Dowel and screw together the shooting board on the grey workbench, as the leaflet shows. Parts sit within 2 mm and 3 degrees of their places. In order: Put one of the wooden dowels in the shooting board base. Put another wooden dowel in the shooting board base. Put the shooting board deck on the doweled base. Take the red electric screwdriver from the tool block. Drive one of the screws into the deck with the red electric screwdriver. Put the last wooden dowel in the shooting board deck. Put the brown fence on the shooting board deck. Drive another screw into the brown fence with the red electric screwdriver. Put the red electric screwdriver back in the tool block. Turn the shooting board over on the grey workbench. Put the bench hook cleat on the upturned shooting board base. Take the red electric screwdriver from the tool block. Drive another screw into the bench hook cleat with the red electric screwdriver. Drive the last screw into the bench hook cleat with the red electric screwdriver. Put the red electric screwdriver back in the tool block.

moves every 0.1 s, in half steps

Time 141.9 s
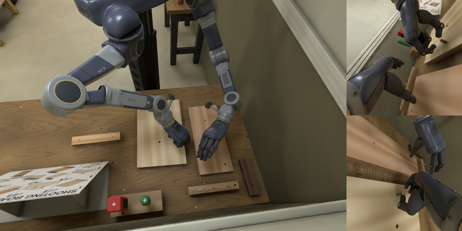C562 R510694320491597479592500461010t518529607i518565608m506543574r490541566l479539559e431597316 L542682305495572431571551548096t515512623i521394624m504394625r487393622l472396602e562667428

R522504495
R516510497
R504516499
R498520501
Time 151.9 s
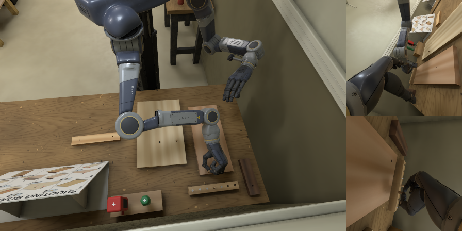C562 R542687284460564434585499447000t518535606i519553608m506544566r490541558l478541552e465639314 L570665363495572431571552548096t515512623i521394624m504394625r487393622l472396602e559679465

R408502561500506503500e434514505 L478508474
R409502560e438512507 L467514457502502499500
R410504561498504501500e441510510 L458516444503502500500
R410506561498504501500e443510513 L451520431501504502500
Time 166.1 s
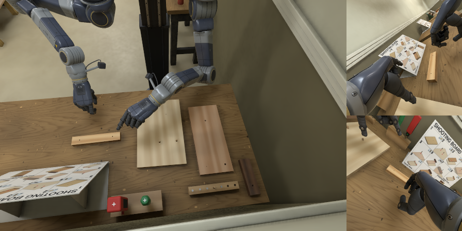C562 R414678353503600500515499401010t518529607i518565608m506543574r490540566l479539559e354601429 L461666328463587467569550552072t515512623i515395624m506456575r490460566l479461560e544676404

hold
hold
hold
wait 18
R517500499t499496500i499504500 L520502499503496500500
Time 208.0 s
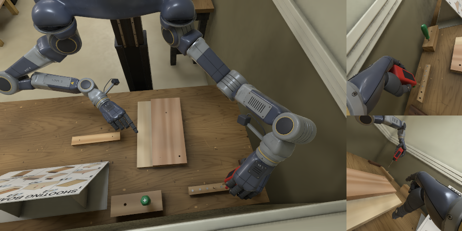C562 R458673327548577457557436449071t516488623i515605624m506543574r490540566l479539559e340646363 L553645273499600500561501579035t515480624i520430625m504429625r487431622l473415610e559634356

L510534497
L501528502
L498514501
hold
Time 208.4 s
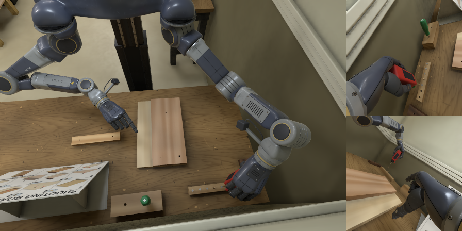C562 R458672327548577457557436449071t516488623i515605624m506543574r490540566l479539559e340646363 L554651273499600499561501580035t515480624i520430625m504429625r487431622l473415610e558637357

hold
hold
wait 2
L495494504
hold
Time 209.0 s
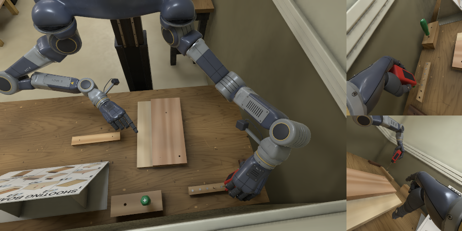C562 R458672327548577457557436449071t516488623i515605624m506543574r490540566l479539559e340646363 L554650273499600499561501580035t515480624i520430625m504429625r487431622l473415610e558637357

L497496503
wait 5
L498500504
L497504505
L497506505
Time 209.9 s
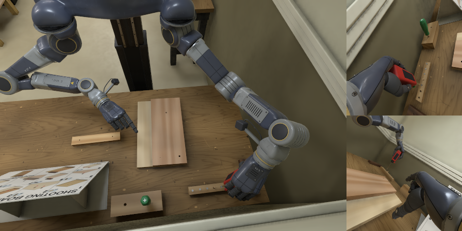C562 R458672327548577457557436449071t516488623i515605624m506543574r490540566l479539559e340646363 L554652273499600500561501580035t515480624i520430625m504429625r487431622l473415610e558638357

L498504504m500514495r502508497
L498504504
L497504503
L498502501
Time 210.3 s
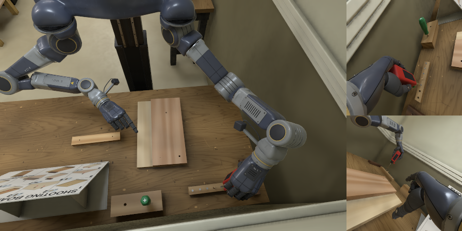C562 R458672327548577457557436449071t516488623i515605624m506543574r490540566l479539559e340646363 L553653273499600500561501580035t515480624i520430625m504429625r488431621l473415610e558639358

Lr501507498
L498500501
L497500503
L497500505
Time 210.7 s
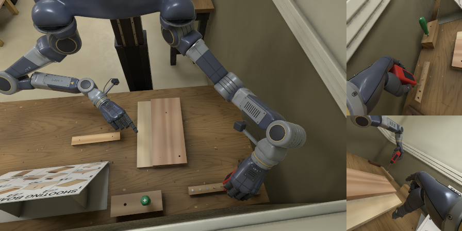C562 R458672327548577457557436449071t516488623i515605624m506543574r490540566l479539559e340646363 L553653273499600499561501580035t514480624i520430625m504429625r488431621l473415610e558639358

L498500507
L502500506
L503502503
hold
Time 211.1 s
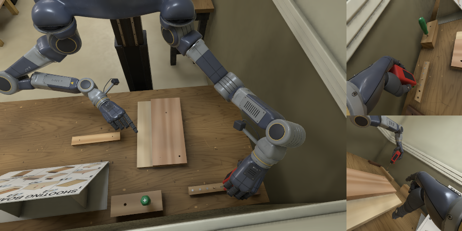C562 R458672327548577457557436449071t516488623i515605624m506543574r490540566l479539559e340646363 L553653274499600499561501580035t514480624i520430625m504429625r488431621l473415610e558639358

L500504500
L500508500
L498510501
L498510501
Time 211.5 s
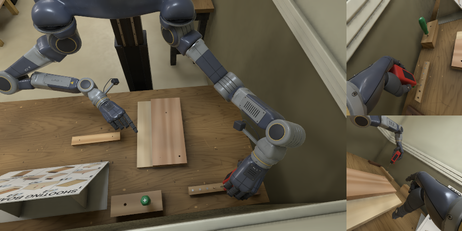C562 R458672327548577457557436449071t516488623i515605624m506543574r490540566l479539559e340646363 L553654274499600499561501580035t514480624i520430625m504429625r488431621l473415610e558639358

hold
L501502502
L500496503
L498486501t503455481
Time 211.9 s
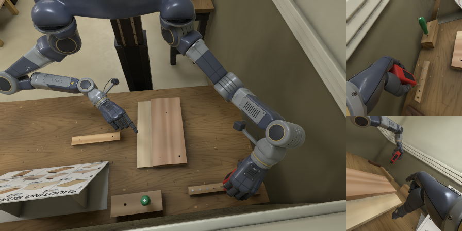C562 R458673327548577457557436449071t516488623i515605624m506543574r490540566l479539559e340646363 L553654273499600499560501580035t514480624i520430625m504429625r487431621l473415610e558639358

L497474503
L495462504
L494456505
L497452503
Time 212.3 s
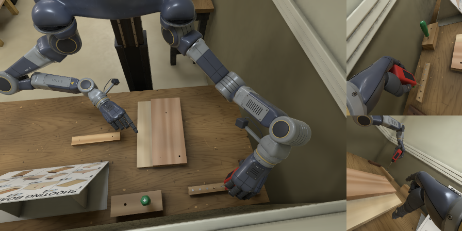C562 R458672327548577457557436449071t516488623i515605624m506543574r490540566l479539559e340646363 L553648274499600499561501580035t515480624i520430625m504429625r488431621l473415610e558636357

L497454503e505468491
L484462500e502476493
L474472500
L478484502
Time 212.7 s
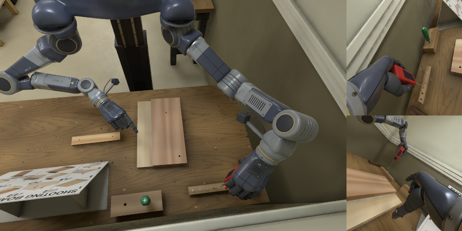C562 R458672327548577457557436449071t516488623i515605624m506543574r490540566l479539559e340646363 L550640273499600500561501580035t515480624i520430625m504429625r488431621l473415610e558631355

hold
hold
hold
hold
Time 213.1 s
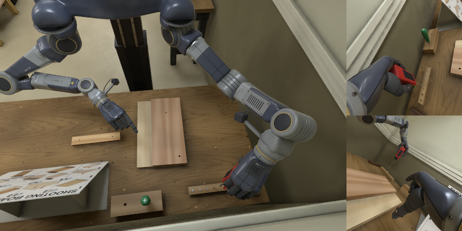C562 R458672327548577457557436449071t516488623i515605624m506543574r490540566l479539559e340646363 L549640273499600500561501580035t515480624i520430625m504429625r488431621l473415610e558631355

L497496503
hold
hold
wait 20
Lt504455481i500527490
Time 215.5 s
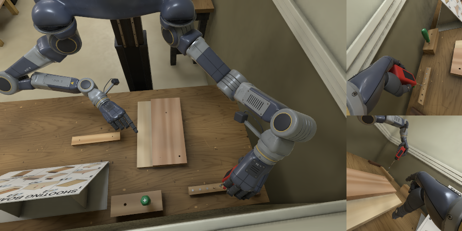C562 R458672327548577457557436449071t516488623i515605624m506543574r490540566l479539559e340646363 L549640273499600500561501580035t515480624i520430625m504429625r488431621l473415610e558631355

L494494508500502500500
L478488521500506500500
L462484539500512500500
L453488562500518500500
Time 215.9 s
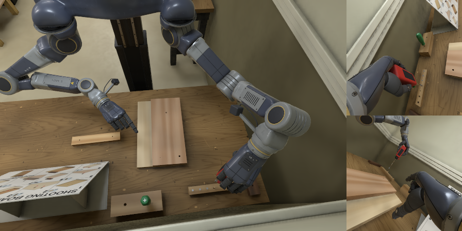C562 R458673327548577457557436449071t516488623i515605624m506543574r490540566l479539559e340646363 L544638279499600500566501575035t515480624i520430625m504429625r488431621l473415610e558633356

L450492580500522500500
L450496590500522500500e519528539
L448496595501524502500e536510553
L446498594503524500500e542498556
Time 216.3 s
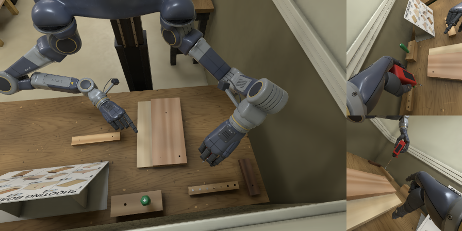C562 R458672327548577457557436449071t516488623i515605624m506543574r490540566l479539559e340646363 L532638298499600499578501563035t515480624i520430625m504429625r488431621l473415610e563640365

L444496593503524500500e539488556
L443496591501524502500e539480556
L443496591501524502500e537476557
L443498594504524502500e524486545
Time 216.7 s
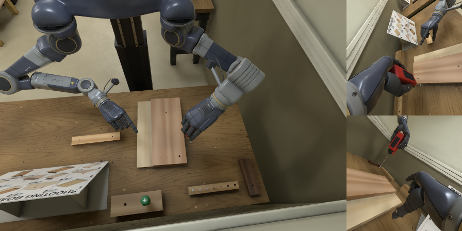C562 R458672327548577457557436449071t516488623i515605624m506543574r490540566l479539559e340646363 L520637318500600500588500548035t515480624i520430625m504429625r488431621l473415610e571636377

L443494594503524500500e515494534
L444496593501524502500e516490531
L446496591501524502500e512492524
L446492591503524500500e506500511
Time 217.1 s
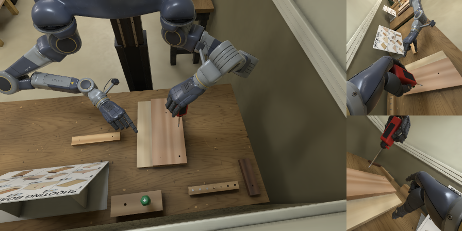C562 R458673327548577457557436449071t516488623i515605624m506543574r490540566l479539559e340646363 L508637338500600501595500531035t515480624i520430625m504429625r488431621l473415610e574635384

L447490590503524500500e501500502
L448494587501522502500e499502498
L453504578501520502500e499506498
L466518556501516502500e497516503
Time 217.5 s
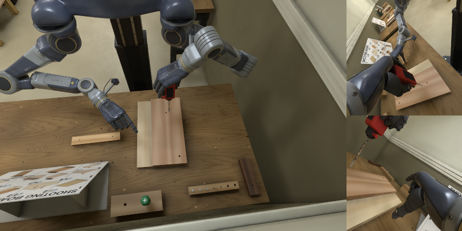C562 R458673327548577457557436449071t516488623i515605624m506543574r490540566l479539559e340645363 L498637354501600501599499516035t515480624i520430625m504429625r488431621l473415610e574635385

L478528533
L489532515501502502500
L495528507
hold
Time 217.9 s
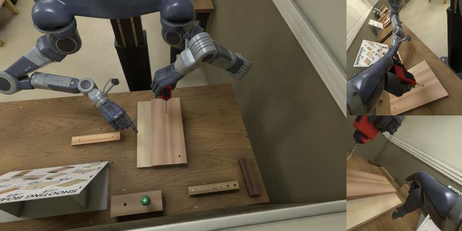C562 R458673327548577457557436449071t516488623i515605624m506543574r490540566l479539559e340646363 L495645358500600502599500513035t515480624i520430625m504429625r488431621l473415610e572642387

L500500503
hold
L498498501
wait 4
L500502503
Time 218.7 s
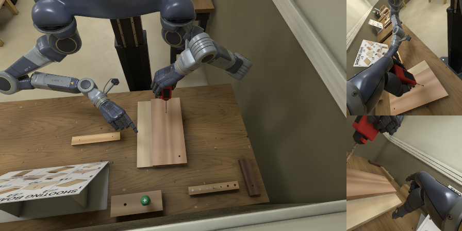C562 R458672327548577457557436449071t516488623i515605624m506543574r490540566l479539559e340646363 L495645358500600502599500513035t515480624i520430625m504429625r488431621l473415610e572642388

L500506503
L501506502
L501506502
L498506501
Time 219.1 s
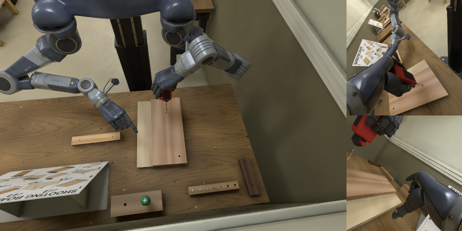C562 R458672327548577457557436449071t516488623i515605624m506543574r490540566l479539559e340646363 L495647358500600502599500513035t515480624i520430625m504429625r488431621l473415610e571644389

L497506503
L500508503
L500508503
L500506503
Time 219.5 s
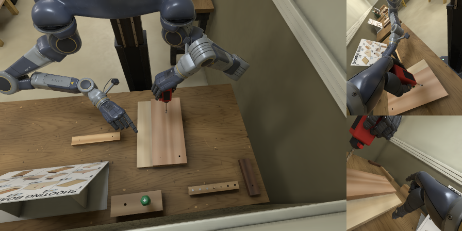C562 R458672327548577457557436449071t516488623i515605624m506543574r490540566l479539559e340646363 L495649358500600502599500513035t515480624i520430625m504429625r488431621l473415610e571646390

L500506503
L500506503
L500506503
hold
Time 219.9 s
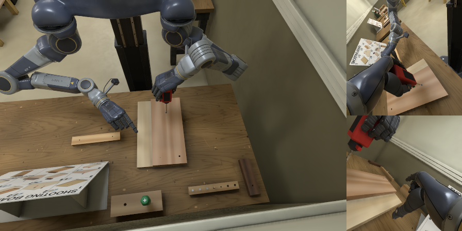C562 R458672327548577457557436449071t516488623i515605624m506543574r490540566l479539559e340646363 L495651358500600502599500513035t515480624i520430625m504429625r488431621l473415610e570648392

hold
hold
hold
L500498500
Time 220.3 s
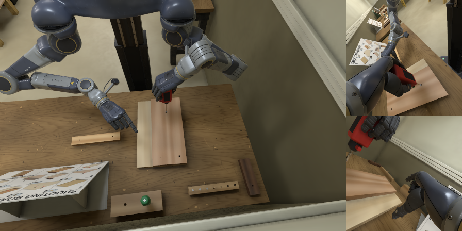C562 R458672327548577457557436449071t516488623i515605624m506543574r490540566l479539559e340646363 L495651358500600502599500513035t515480624i520430625m504429625r488431621l473415610e570648392

hold
hold
L500498503
L500500503
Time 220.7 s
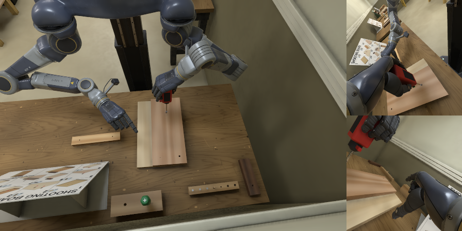C562 R458672327548577457557436449071t516488623i515605624m506543574r490540566l479539559e340646363 L496651358500600502599500513035t515480624i520430625m504429625r488431621l473415610e570648392

L500504503500502500500
L500508503
L500510503
L500512503
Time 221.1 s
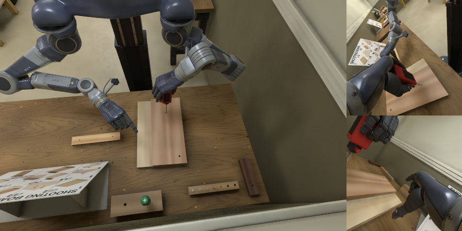C562 R458672327548577457557436449071t516488623i515605624m506543574r490540566l479539559e340645363 L495653358499600502599501512035t515480624i520430625m504429625r488432621l473415610e569650393

L501514502r501506499
L501514502500502497500
Lt504455480i500526491r500504499
L503516500
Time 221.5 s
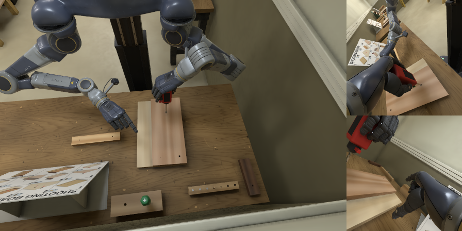C562 R458673327548577457557436449071t516488623i515605624m506543574r490540566l479539559e340646363 L495653358500600502599500512035t518479624i521429625m504430625r487433621l473415610e569650393

L503516500500502500500
hold
L503514503502504499500
hold
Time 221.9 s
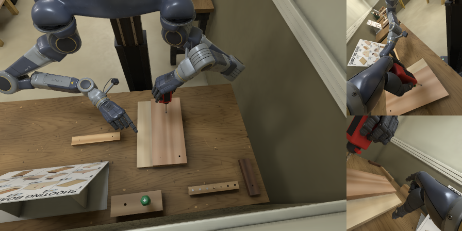C562 R458673327548577457557436449071t516488623i515605624m506543574r490540566l479539559e340646363 L495653358499600502599501511034t522478624i521428625m504430625r487434620l473415610e568651393

L503514503
L503514503
L503514503
hold
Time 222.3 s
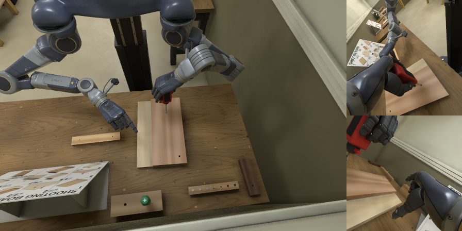C562 R458672327548577457557436449071t516488623i515605624m506543574r490540566l479539559e340646363 L495654358499600502599501511034t523478624i521428625m504430625r487435620l473415610e568651393

L501514502500504497500
L501514502
L504514502
L504516502
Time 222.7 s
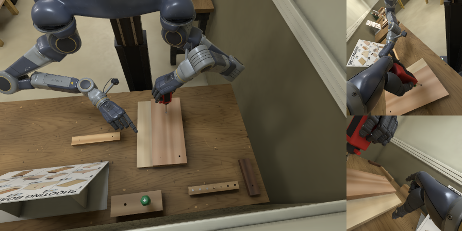C562 R458672327548577457557436449071t516488623i515605624m506543574r490540566l479539559e340646363 L495654358499600502600501510034t524478624i520428625m504430625r487435620l473415610e568651393

hold
L503514503
L503514503t497457481r501503500
L503516503
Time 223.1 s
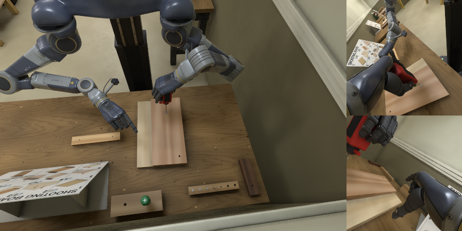C562 R458672327548577457557436449071t516488623i515605624m506543574r490540566l479539559e340646363 L495655358499600502599501510033t525478624i520427625m504431624r488436620l473415610e568652393

hold
hold
hold
L504516502r500503500
